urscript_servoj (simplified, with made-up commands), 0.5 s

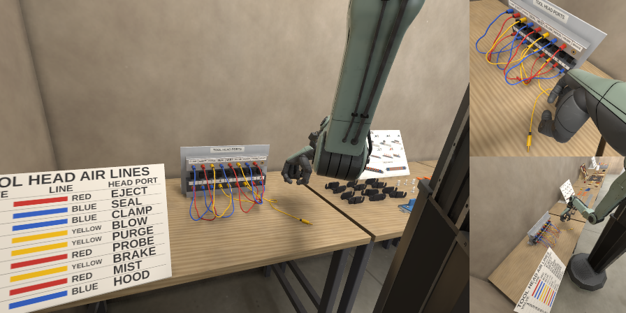R joints 85 11 87 26 -98 -46, 211 -403 128, -10 39 -91, 85 -43 -29, 9, tips 22 36 129, 23 77 130, 8 53 89, -13 49 80. Torso joints 831. Base. Camera 103 386 491, 41 -85 -32, -89 -45 6
servoj([1.4822, 0.1913, 1.5270, 0.4537, -1.7187, -0.8019])
rq_move(235)
set_thumb([0.022, 0.036, 0.129])
set_index([0.023, 0.077, 0.130])
set_middle([0.008, 0.053, 0.089])
set_ring([-0.013, 0.049, 0.080])
set_torso([0.831])
set_base([0.000, 0.000, 0.0000])

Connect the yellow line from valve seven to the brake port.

servoj([1.5111, 0.2768, 1.3089, 0.4657, -1.8537, -1.4354])
set_index([0.023, 0.077, 0.131])
set_ring([-0.013, 0.049, 0.079])
set_base([0.000, 0.000, -0.0003])
